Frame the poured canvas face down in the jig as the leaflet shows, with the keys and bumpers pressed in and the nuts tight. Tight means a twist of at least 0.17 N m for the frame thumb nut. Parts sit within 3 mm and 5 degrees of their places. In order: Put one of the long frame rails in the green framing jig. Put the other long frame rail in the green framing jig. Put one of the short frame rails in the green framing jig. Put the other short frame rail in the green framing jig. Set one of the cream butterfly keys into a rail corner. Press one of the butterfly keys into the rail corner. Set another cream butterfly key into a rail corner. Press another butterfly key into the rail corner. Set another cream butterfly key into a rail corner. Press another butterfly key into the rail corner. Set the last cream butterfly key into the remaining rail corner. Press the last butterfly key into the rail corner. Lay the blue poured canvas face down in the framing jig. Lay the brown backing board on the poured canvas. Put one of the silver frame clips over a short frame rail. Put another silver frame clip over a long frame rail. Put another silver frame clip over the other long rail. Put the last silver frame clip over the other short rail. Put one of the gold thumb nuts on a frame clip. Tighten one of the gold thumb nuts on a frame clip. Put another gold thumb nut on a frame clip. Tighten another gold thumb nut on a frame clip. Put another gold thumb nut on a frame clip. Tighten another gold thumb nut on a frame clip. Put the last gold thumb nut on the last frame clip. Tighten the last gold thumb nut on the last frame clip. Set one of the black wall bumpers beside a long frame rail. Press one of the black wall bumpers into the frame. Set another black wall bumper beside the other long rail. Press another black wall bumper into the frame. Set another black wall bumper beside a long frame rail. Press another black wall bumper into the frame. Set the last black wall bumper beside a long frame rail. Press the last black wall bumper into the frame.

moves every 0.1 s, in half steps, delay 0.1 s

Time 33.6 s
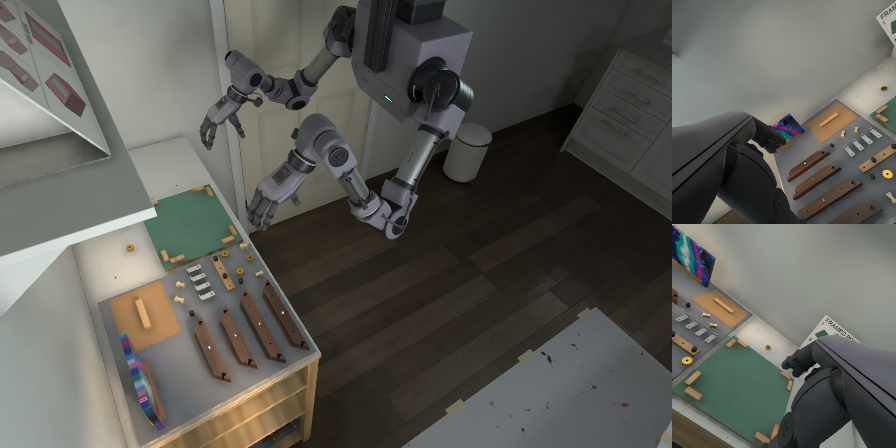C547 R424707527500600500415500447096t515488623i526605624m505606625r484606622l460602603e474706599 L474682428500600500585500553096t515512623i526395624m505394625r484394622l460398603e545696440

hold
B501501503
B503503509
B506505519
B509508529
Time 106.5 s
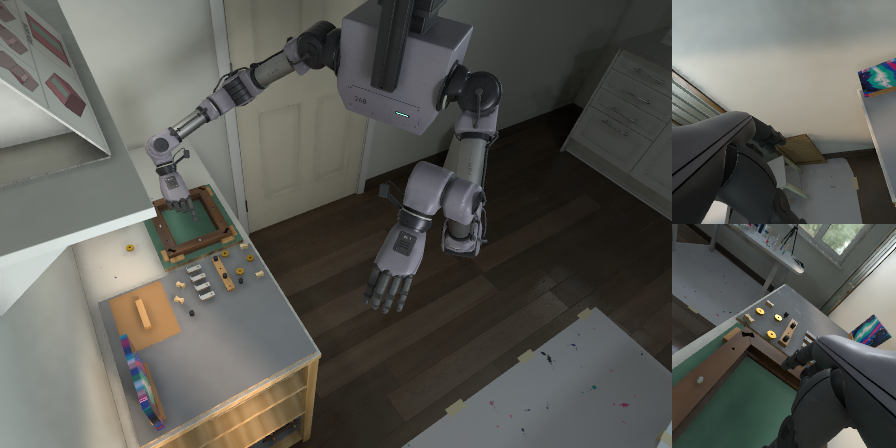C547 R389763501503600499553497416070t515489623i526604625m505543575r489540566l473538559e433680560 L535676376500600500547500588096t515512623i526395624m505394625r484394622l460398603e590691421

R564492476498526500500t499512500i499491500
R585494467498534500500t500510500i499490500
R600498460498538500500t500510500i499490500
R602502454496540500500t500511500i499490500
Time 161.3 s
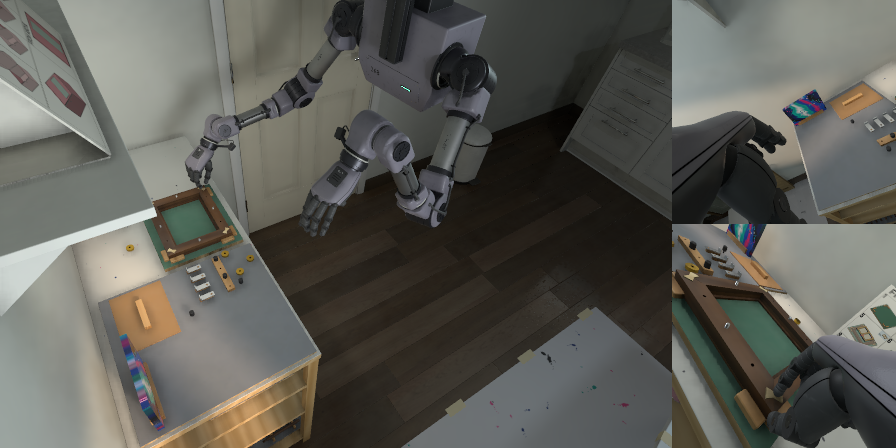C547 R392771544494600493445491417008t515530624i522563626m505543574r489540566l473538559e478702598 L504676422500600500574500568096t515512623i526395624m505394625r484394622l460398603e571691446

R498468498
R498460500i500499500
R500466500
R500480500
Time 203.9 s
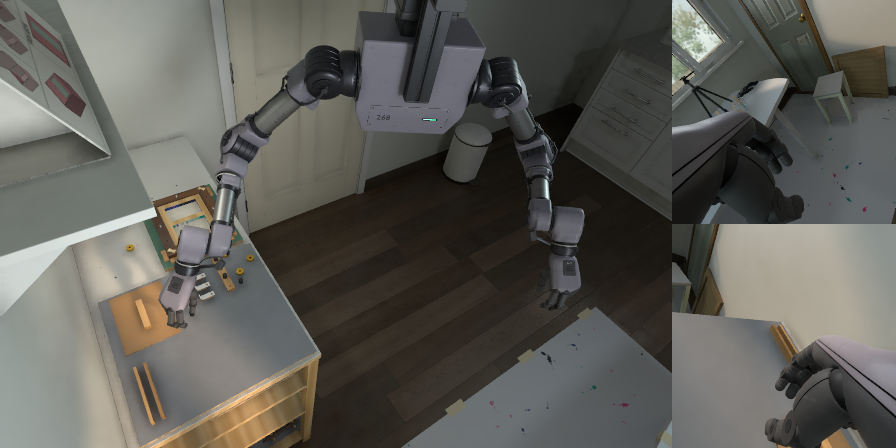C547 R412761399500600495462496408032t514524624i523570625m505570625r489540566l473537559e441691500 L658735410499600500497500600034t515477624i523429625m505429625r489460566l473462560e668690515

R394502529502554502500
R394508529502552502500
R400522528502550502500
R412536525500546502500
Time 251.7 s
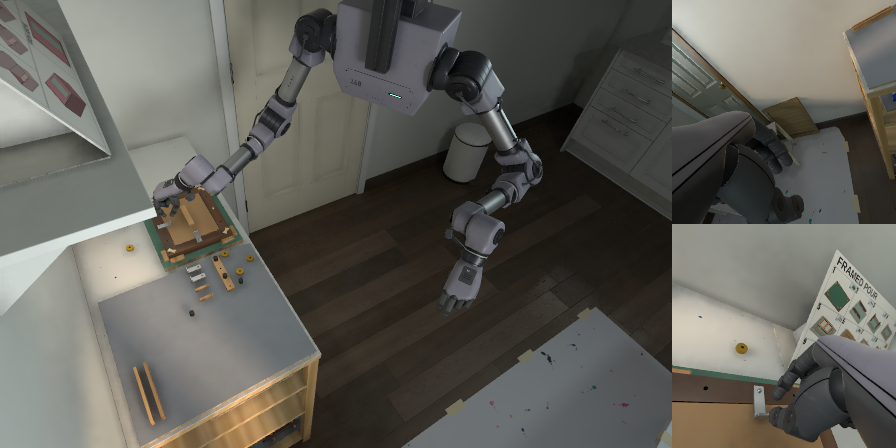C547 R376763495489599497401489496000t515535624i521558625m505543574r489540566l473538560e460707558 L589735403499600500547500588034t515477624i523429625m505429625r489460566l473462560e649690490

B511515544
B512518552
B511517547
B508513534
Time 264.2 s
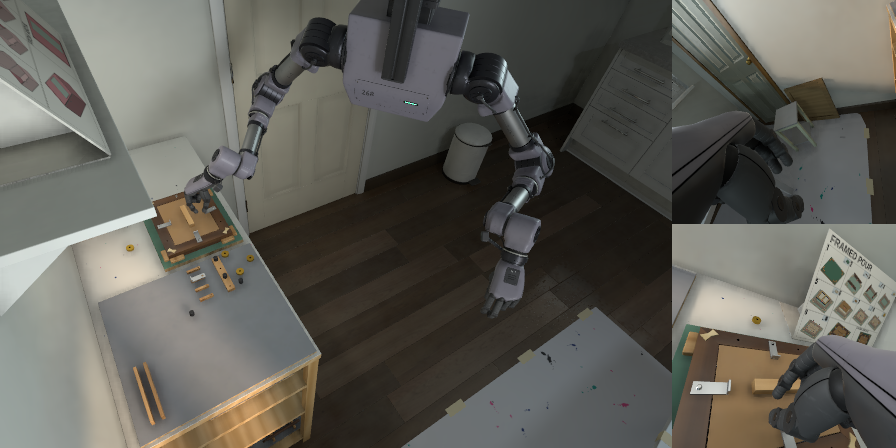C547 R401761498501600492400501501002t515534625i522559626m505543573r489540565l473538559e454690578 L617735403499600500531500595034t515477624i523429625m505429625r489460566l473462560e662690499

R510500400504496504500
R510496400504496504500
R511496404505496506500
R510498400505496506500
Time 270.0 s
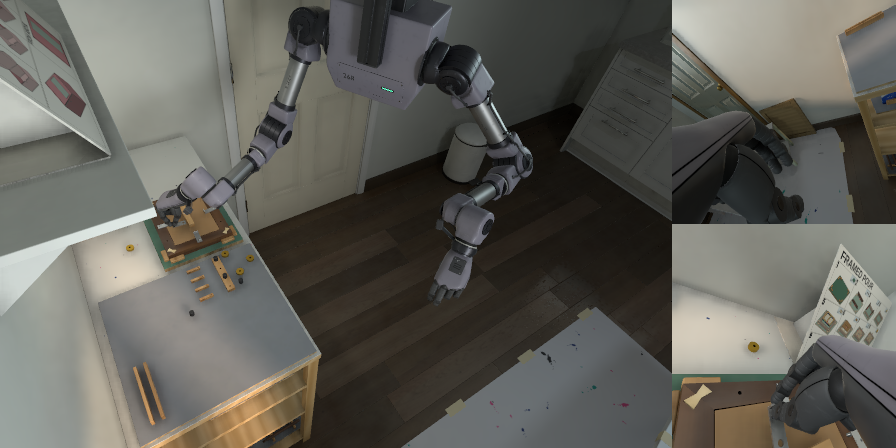C547 R381763485493600500401493512000t514541625i521552625m505545562r488543556l472540551e462708544 L584735410499600500547500588034t515477624i523429625m505429625r489460566l473462560e644690497

Rt503505499i499494498m500500502r500499501
R498498504500494500500m500500503r500499502l500499501
R497492512500484500500r500499502l500499502
R497492526500470498500m500499502r500499502
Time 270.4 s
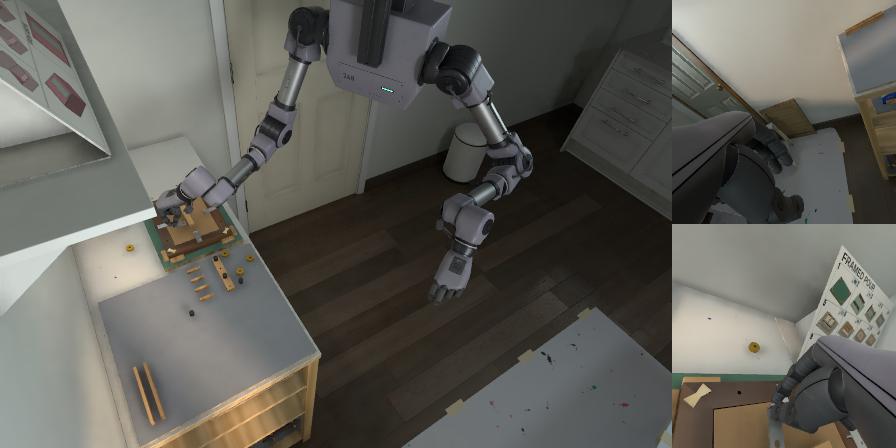C547 R381762486493600500401493509000t515540625i521552626m505545565r488542557l472540552e462708545 L584735410499600500547500588034t515477624i523429625m505429625r489460566l473462560e644690497

R496494537498456496500
R494494541498446496500t502507497l500500501
R492496541498442496500
R492498541498442496500t502508497i499492496
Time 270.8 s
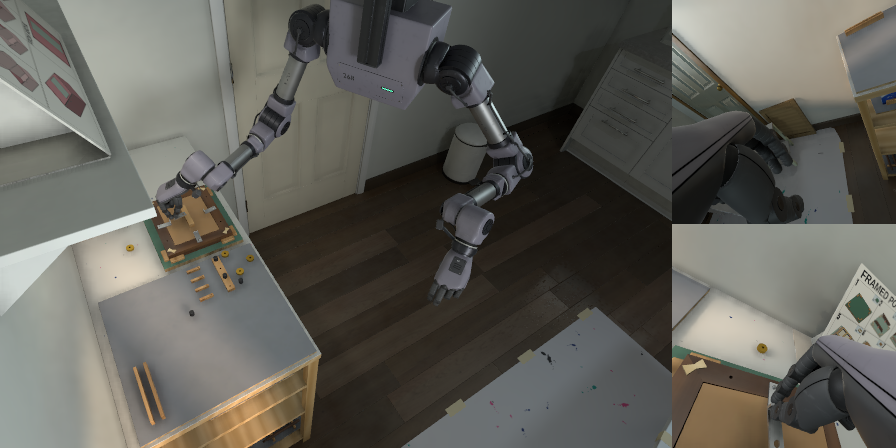C547 R380761493496600498403495475000t515540625i521552626m505544566r488541559l473539553e459709561 L584735410499600500547500588034t515477624i523429625m505429625r489460566l473462560e644690497

R492498543498440496500t502509497i499491496m500501499r500501499l500500499
R492500543500442496500t503510497i499490496m500501498r500501498l500501498
R490500541500442496500t503511497i499489496m500501498
R490500541500442496500t503512496i499488495m500500498r500501498
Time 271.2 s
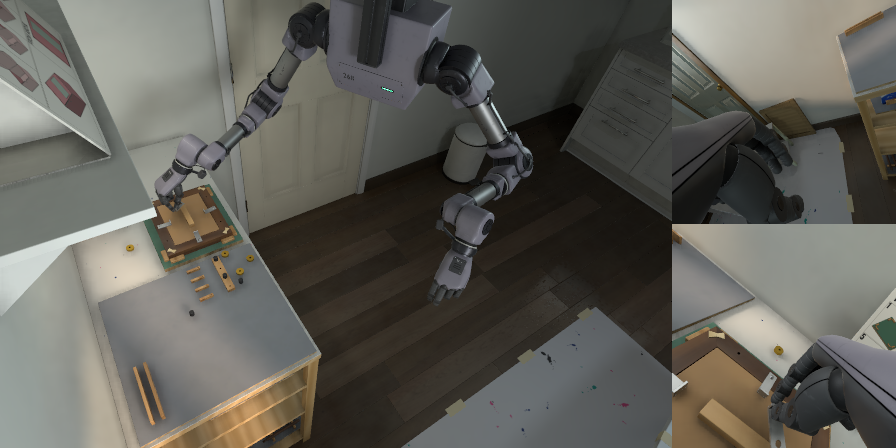C547 R379761502500600497423498436000t514540624i521552625m505545565r488542557l472540552e451703580 L584735410499600500547500588034t515477624i523429625m505429625r489460566l473462560e644690497

R490500543499442494500l500500499
R492500543499442494500m500500499
R492502541502442496500t504512496
R492512541502442496500
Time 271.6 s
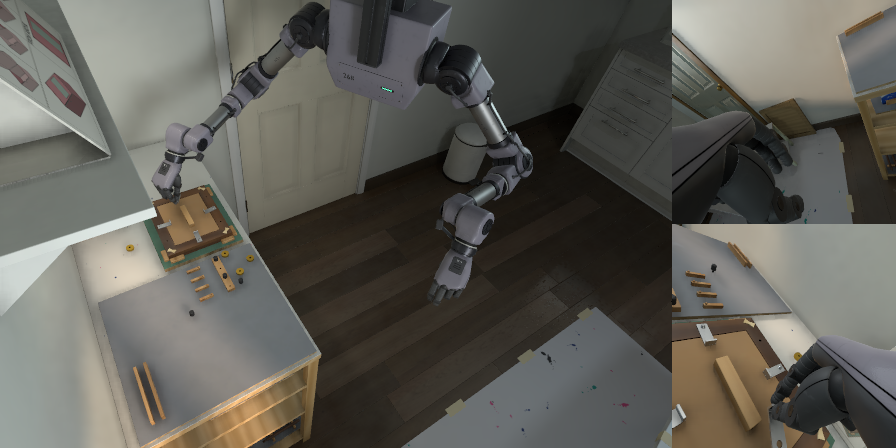C547 R377761510503600497452499412000t514540624i521551625m505545563r488543556l472540551e439692592 L584735410499600500547500588034t515477624i523429625m505429625r489460566l473462560e644690497

R494524539502442496500
R495526533502452496500
R496524522502466496500
R497516514502480498500
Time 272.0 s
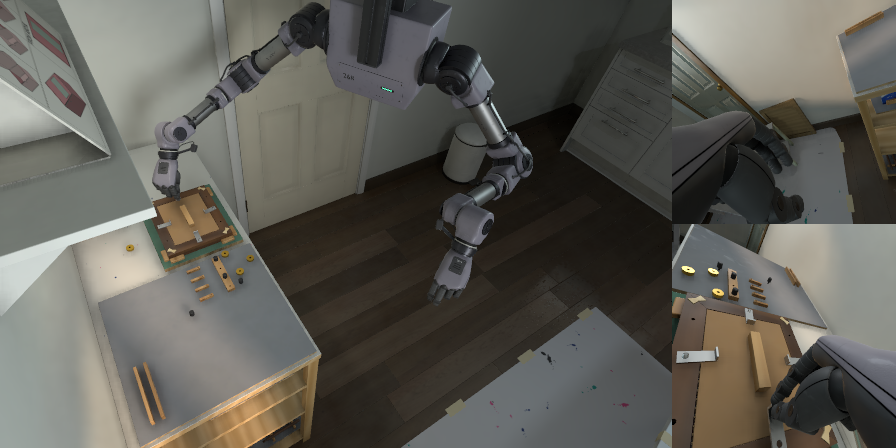C547 R376766519506600501494502400000t514540624i521551625m505545563r488543556l472540551e431686590 L584735410499600500547500588034t515477624i523429625m505429625r489460566l473462560e644690497

R501506506500492500500
R500502502t503508498i499492497
Rt503505499i499495498m500500501r500499501l500500501
Rm500500502r500499502
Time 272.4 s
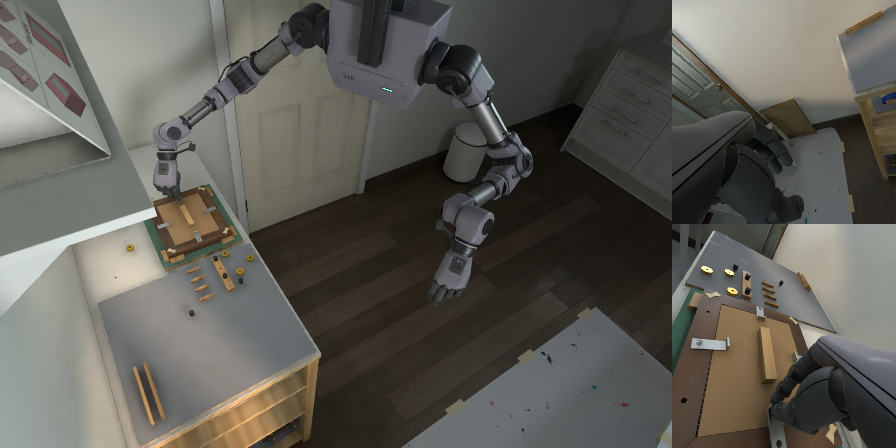C547 R376767520506600501500501400000t514540625i521551626m505545563r488543556l472540551e430686588 L584735410499600500547500588034t515477624i523429625m505429625r489460566l473462560e644690497

R502502500500500498500t503506498m500499503r500499502l500499502
R502502502496498498500r500499502
R500504500494498501500
R500504502
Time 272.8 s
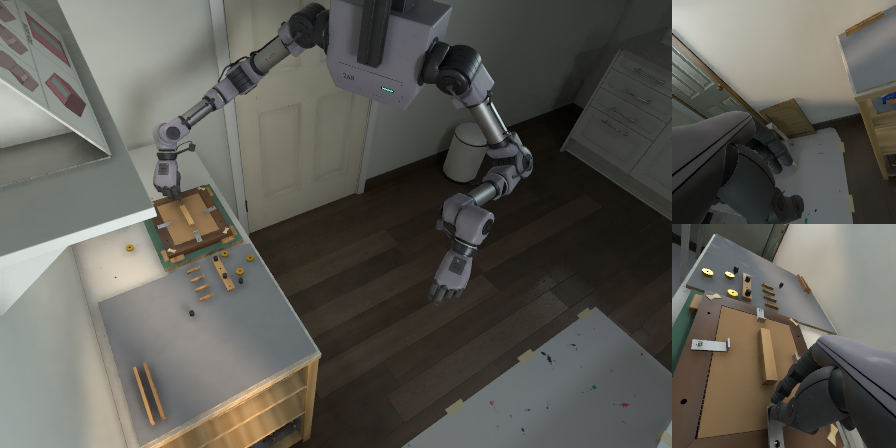C547 R376768520507600500501500400000t515540625i521552626m505544566r488542558l473539553e430686588 L584735410499600500547500588034t515477624i523429625m505429625r489460566l473462560e644690497

R502504500
R500502498
R500502498
R502502500
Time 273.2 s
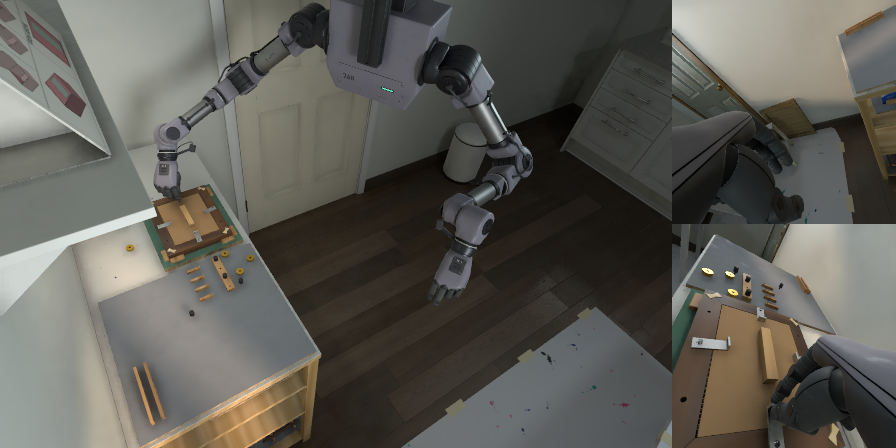C547 R376769520506600499501499400000t515540625i521552626m505544566r488541559l473539553e430687587 L584735410499600500547500588034t515477624i523429625m505429625r489460566l473462560e644690497

R500502504
hold
R498500502
R498500500
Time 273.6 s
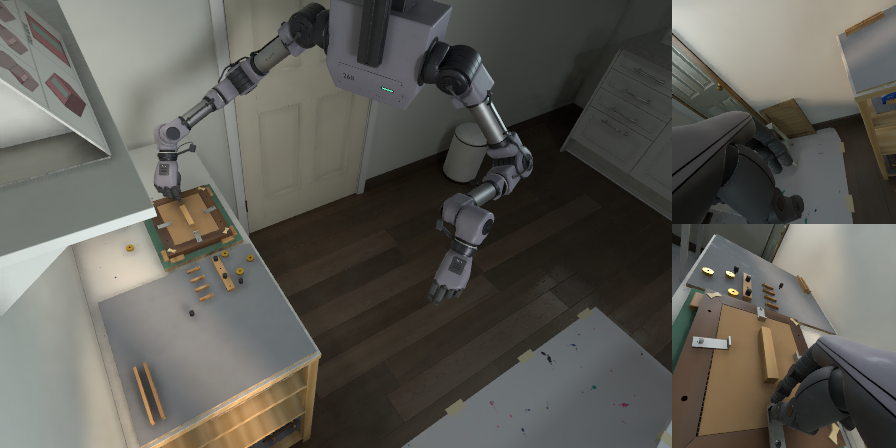C547 R376769520506600499501499400000t515540625i521552626m505544566r488541559l473539553e430687587 L584735410499600500547500588034t515477624i523429625m505429625r489460566l473462560e644690497

R498500498
R498502496
hold
R502502498
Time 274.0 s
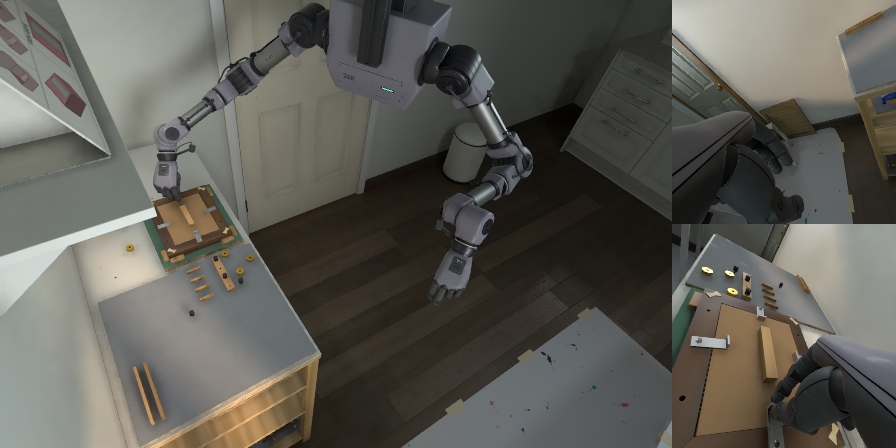C547 R376769520506600499501499400000t515540625i521552626m505544566r488541559l473539553e430687587 L584735410499600500547500588034t515477624i523429625m505429625r489460566l473462560e644690497

hold
R502504500
hold
R500502502
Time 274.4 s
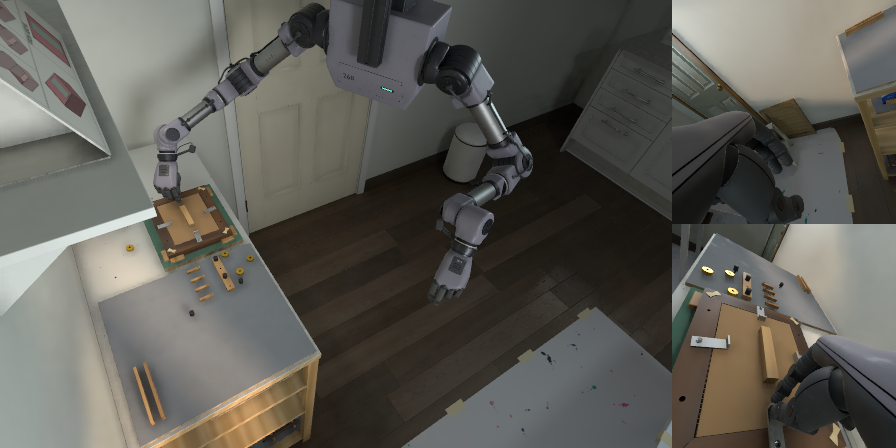C547 R376769520506600499501499400000t515540624i521553626m505544566r488541559l473539553e430687587 L583735410499600500547500588034t515477624i523429625m505429625r489460566l473462560e644690497

hold
Ri499492497
hold
R500496500
R500486500i499491496
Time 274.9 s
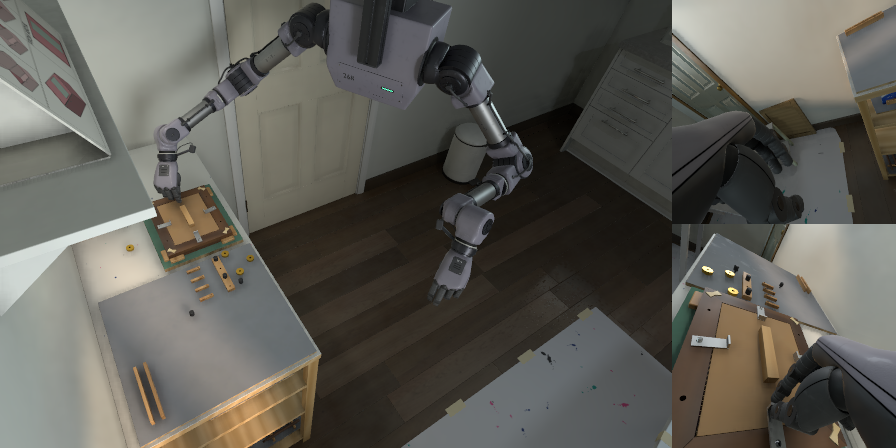C547 R376769520506600499501499400000t515540624i521553626m505544566r488541559l473539553e430687587 L584735410499600500547500588034t515477624i523429625m505429625r489460566l473462560e644690497

R500486500t501506498m500501499r500501499
R502492500t502507498l500500499
Rt502506498i500495498
Rm500499501r500499501l500500501
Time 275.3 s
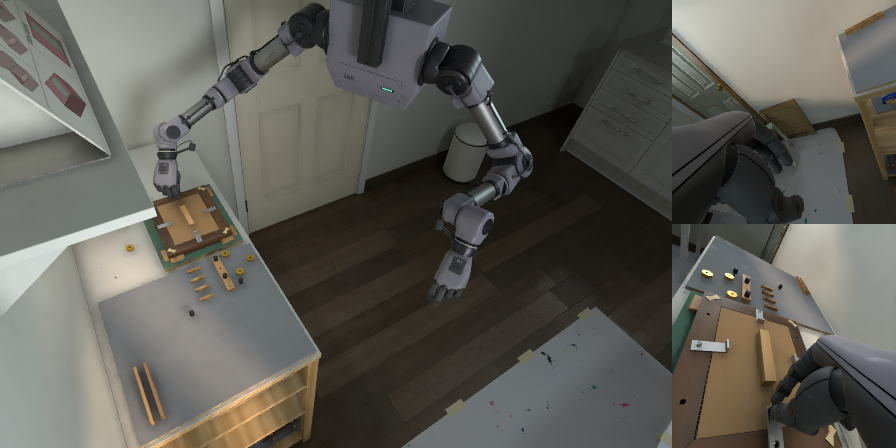C547 R376767520506600499501499400000t514539625i521551625m505545565r488542558l473539553e430686588 L584735410499600500547500588034t515477624i523429625m505429625r489460566l473462560e644690497

hold
Ri499494498
hold
hold
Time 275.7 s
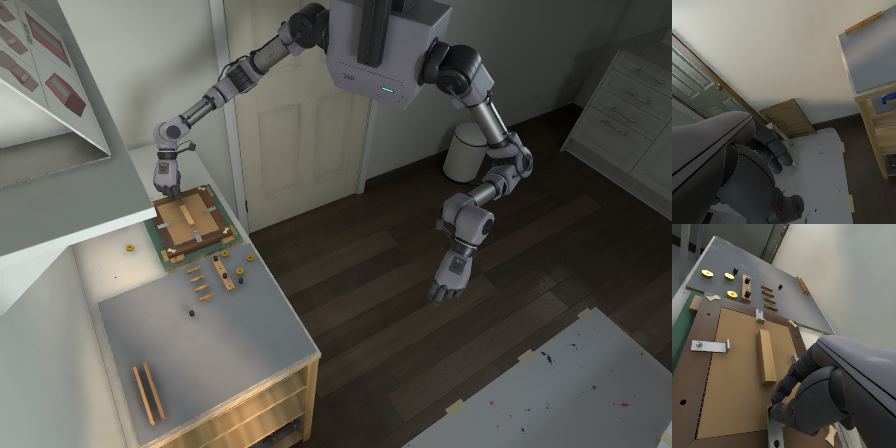C547 R376767520506600499501499400000t514540624i521552625m505544566r488541559l473539554e429686588 L584735410499600500547500588034t515477624i523429625m505429625r489460566l473462560e644690497

R500500498
hold
hold
R500500502500498498500
R498500502495494494500
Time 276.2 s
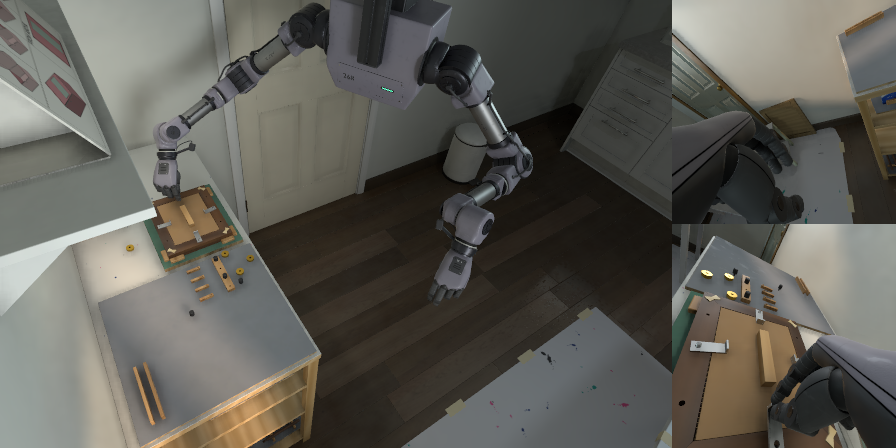C547 R376767519506600499501499400000t514540624i521552625m505544566r488541559l473539554e430686588 L584735410499600500547500588034t515477624i523429625m505429625r489460566l473462560e644690497

R496500502491488493500
R496498502491484491500
R498498500491486491500
R498500500493492495500
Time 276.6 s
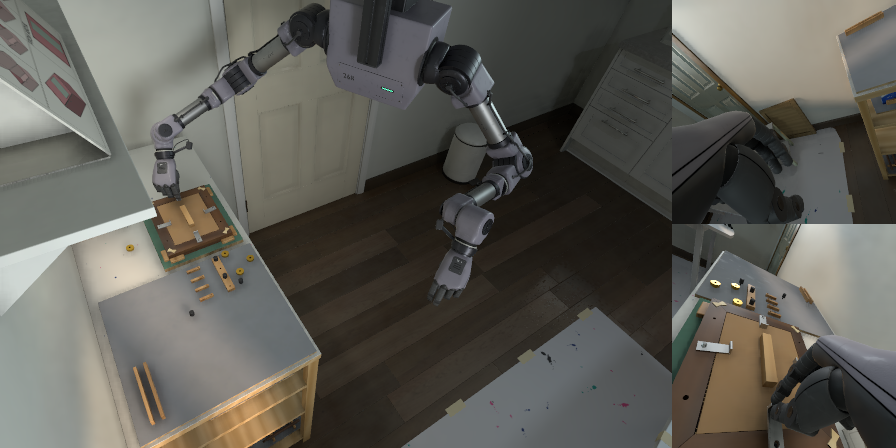C547 R376767520512599495509494401000t514540624i521552625m505544566r488541559l473539554e427685584 L584735410499600500547500588034t515477624i523429625m505429625r489460566l473462560e644690497

hold
R500500500
hold
R500500498502500500500
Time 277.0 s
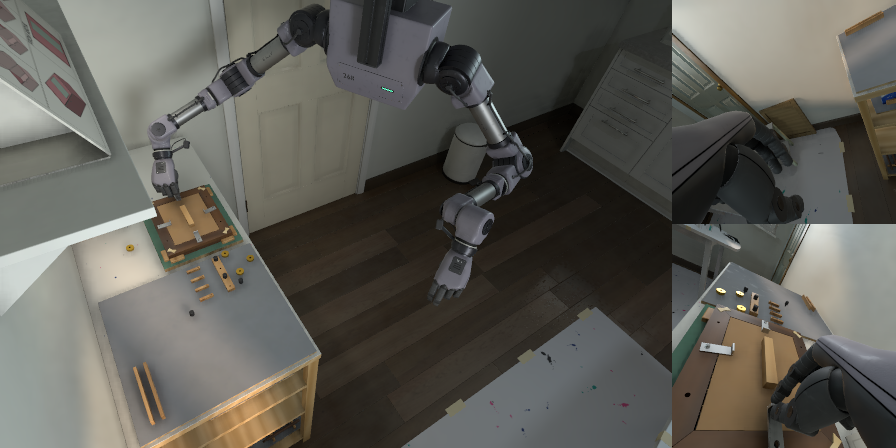C547 R376767520514599492512491401000t514540624i521552625m505544566r488541559l473539554e426685582 L584735410499600500547500588034t515477624i523429625m505429625r489460566l473462560e644690497

R502504498510504503500
R504504496515508509500
R504506498511506507500
R500504500504502504500
